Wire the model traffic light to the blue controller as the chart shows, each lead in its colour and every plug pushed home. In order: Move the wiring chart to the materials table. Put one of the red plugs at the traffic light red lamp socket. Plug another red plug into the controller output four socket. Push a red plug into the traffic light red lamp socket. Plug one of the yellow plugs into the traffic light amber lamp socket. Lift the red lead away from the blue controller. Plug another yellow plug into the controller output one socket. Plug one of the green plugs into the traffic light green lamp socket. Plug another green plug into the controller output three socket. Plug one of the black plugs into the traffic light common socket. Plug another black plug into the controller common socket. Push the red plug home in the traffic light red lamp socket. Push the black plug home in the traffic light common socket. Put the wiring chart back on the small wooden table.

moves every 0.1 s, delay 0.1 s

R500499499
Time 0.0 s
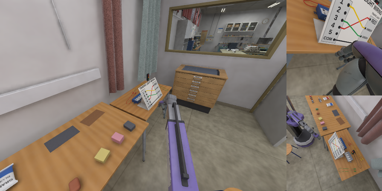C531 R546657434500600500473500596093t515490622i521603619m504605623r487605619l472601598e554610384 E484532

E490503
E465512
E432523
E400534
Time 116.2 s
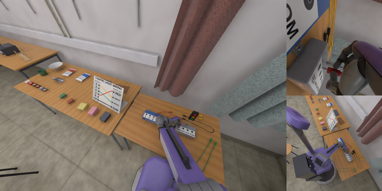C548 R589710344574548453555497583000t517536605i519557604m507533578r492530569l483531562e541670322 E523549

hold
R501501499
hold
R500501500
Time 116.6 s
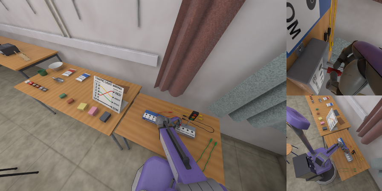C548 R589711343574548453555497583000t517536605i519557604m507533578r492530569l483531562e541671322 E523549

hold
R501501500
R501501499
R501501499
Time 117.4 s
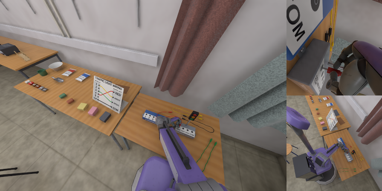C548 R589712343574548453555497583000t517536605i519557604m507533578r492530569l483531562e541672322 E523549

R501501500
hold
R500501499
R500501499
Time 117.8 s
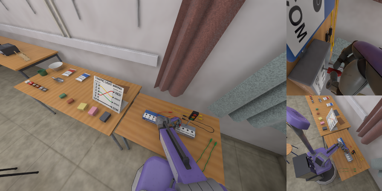C548 R589712344574548453555497583000t517537604i519556603m507533578r492530569l483531562e541672322 E523549

R501501499t500502499i500497499
R501501499t500502499m500500499
R501501500t500503499i500497499m500500498r500500498l501500500
R501499499t500503499m500500497r500500497l501500499
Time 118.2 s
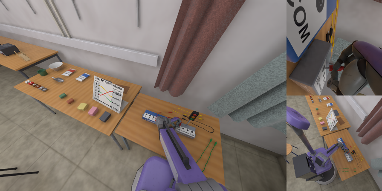C548 R589713343574548453555497583000t517540603i520553602m507533577r492530569l483531562e541672322 E523549

Ri501497499m500500497r500500496l501500498
Rt501503499
Rm500500498r500500497
Rt501503499
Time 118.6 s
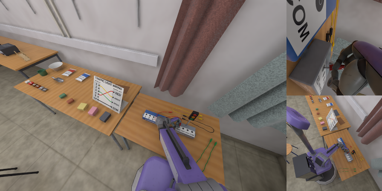C548 R589713343574548453555497583000t518540603i521552602m507533574r492530567l483531560e541672322 E523549

Rt500504498i500497498r499500497l501500500
Ri500496498m500499498l500500499
Rt500505498
Ri501496497m500500498r500500497l501500499
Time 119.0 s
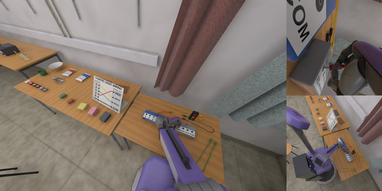C548 R589713343574548453555497583000t517541603i520551602m507533572r492529565l483531558e541672322 E523549

Rm500500498l501500499
Rt501505497
Ri500496497
hold
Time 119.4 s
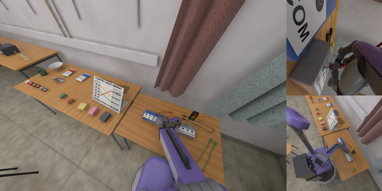C548 R589713343574548453555497583000t517541603i522551601m507533570r492529564l483531557e541672322 E523549

hold
Rt501505498i499497498
hold
hold
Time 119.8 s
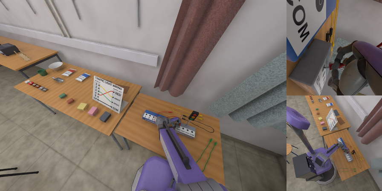C548 R589713343574548453555497583000t517542603i522551602m507532570r492529564l483531557e541672322 E523549

hold
hold
hold
hold
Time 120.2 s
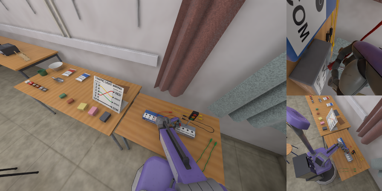C548 R589713343574548453555497583000t517542603i521551602m507532570r492529564l483531557e541672322 E523549

Ri499496497
hold
hold
hold
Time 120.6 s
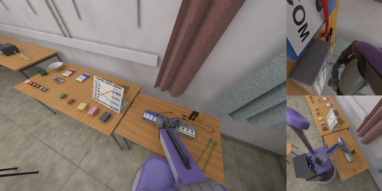C548 R589713343574548453555497583000t517542603i520552602m507532570r492529564l483531557e541672322 E523549

hold
hold
hold
R500490501t501504497
R500480503t501500499i500501500m500500503r499500503l501500503
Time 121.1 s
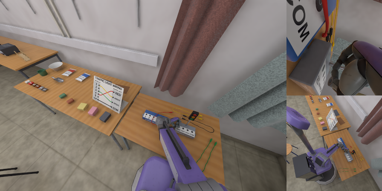C548 R589712343574548453555497583000t517542603i520552602m507532570r492529564l483531557e541672322 E523549

R498469507498499501500t500493501i499510502m499502511r500499507l500500505
R497464512495497502500t500488501i498515503m499503511r499501508l500501512
R495469515490493503500m499502508l500501507
R495479516487490504500t500492502m500501503r500501504
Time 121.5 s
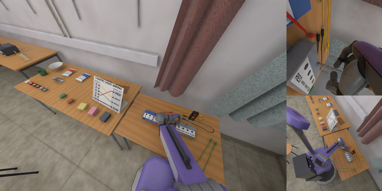C548 R588701347574548452553502585000t517534604i519562604m506534580r492529572l482531564e541663324 E523549

R495487516485488505500t500496500i499503501m500501503r500501503l500501502
R495491515485488505500m500501503r500501503l500501502
R496494514486487505500m500501503r500501503l500501502
R496496514486487505500m500501503r500501503l500501502
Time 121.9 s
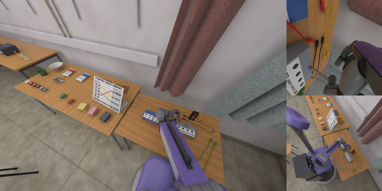C548 R586696353578543455539522589008t517528604i518567605m506535583r492531576l482532567e541656328 E523549

R496497513486486505500l500500504
R496497512486486505500m500501502l500500503
R496497512487486504500
R497498512487486504500
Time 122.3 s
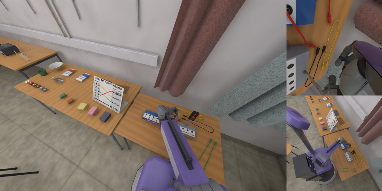C548 R584695359583541462520541589009t517528604i517568606m507536586r492532579l482532570e541652330 E523549

R497498512488485503500
R497498511488485503500
R497498510488485503500
R497498510487484502500
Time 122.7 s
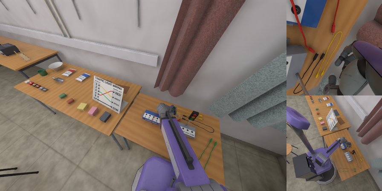C548 R583694364588538472501557582009t517528604i517568606m507537586r492532579l482532570e542649333 E523549

R498497510487484502500
R498497510487485502500
R498497509487486502500
R499497508487485501500
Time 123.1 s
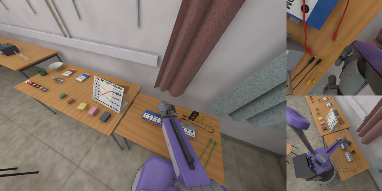C548 R582693369592537484484570570009t517528604i517568606m507537586r492532579l482532570e544646335 E523549

R499497508487485501500
R499498508487485501500
R499500509486486502500
R499501509486486502500
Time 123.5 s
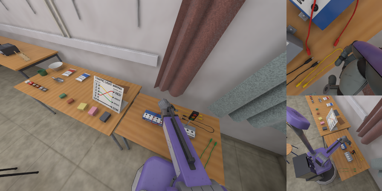C548 R581693373593536496471581551009t517528604i517568606m507537586r492532579l482532570e545644339 E523549

R499502509486486502500
R499502508487486502500
R500502507489489502500
R500501504492492502500
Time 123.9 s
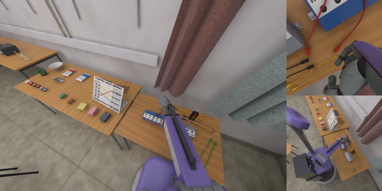C548 R580694377592539507461587529009t517528604i517568606m507537586r492532579l482532570e546643344 E523549

R500500502496495501500
hold
hold
hold
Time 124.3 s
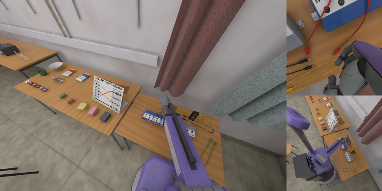C548 R580694378591540510458588522009t517528604i517568606m507537586r492532579l482532570e547643346 E523549

B500496500
B501483499
B502469499
B502462499
